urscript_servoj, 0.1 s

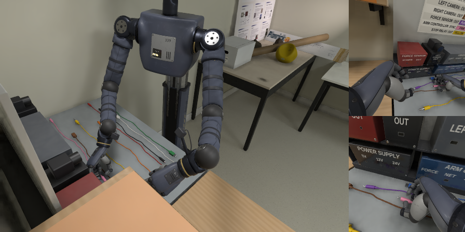R joints 21 11 -40 78 -4 -48 81, 601 -50 14, 21 45 -86, 91 -42 0, 10, tips 18 29 107, 17 65 108, 7 43 75, -10 40 66, -22 39 60. L joints 40 16 1 64 63 -81 -6, 647 191 203, -21 -67 -71, -96 29 0, 17, tips 15 -24 125, 15 -69 125, 6 -43 74, -10 -40 66, -21 -39 60. Torso joints 761. Base. Camera 1033 407 786, -76 -27 -59, -37 93 6
servoj([0.3667, 0.1992, -0.6944, 1.3691, -0.0696, -0.8383, 1.4094]) # right
rq_move(228) # right
set_thumb([0.018, 0.029, 0.107]) # right
set_index([0.017, 0.065, 0.108]) # right
set_middle([0.007, 0.043, 0.075]) # right
set_ring([-0.010, 0.040, 0.066]) # right
set_little([-0.022, 0.039, 0.060]) # right
servoj([0.6962, 0.2794, 0.0141, 1.1183, 1.0921, -1.4181, -0.1069]) # left
rq_move(209) # left
set_thumb([0.015, -0.024, 0.125]) # left
set_index([0.015, -0.069, 0.125]) # left
set_middle([0.006, -0.043, 0.074]) # left
set_ring([-0.010, -0.040, 0.066]) # left
set_little([-0.021, -0.039, 0.060]) # left
set_torso([0.761])
set_base([0.000, 0.000, 0.0000])

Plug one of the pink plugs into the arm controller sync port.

servoj([0.3668, 0.1977, -0.6969, 1.3493, -0.0669, -0.8164, 1.4054]) # right
set_ring([-0.010, 0.041, 0.066]) # right
set_little([-0.021, 0.039, 0.060]) # right
rq_move(210) # left
set_middle([0.006, -0.043, 0.075]) # left
set_ring([-0.010, -0.040, 0.065]) # left
